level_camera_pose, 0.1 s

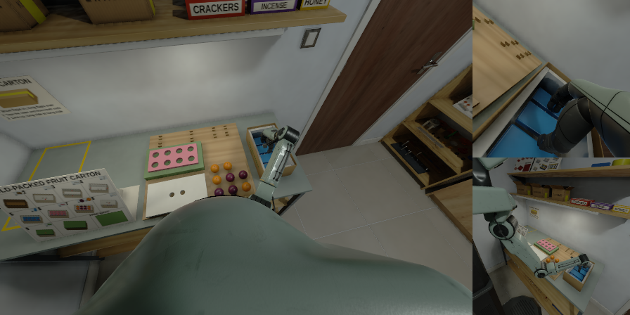R 181 752 567, 1 100 2, -24 -1 97, 62, tips 20 16 149, 30 96 150, 8 97 150, -13 48 80. Base. Head -12 57. Camera 812, 0 84 54, 100 0 0
R545688392501600502476499597062t500500500i500500500m500500500r500500500 B500500500 E500500

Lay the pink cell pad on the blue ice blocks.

R545685392i500501500 E499500
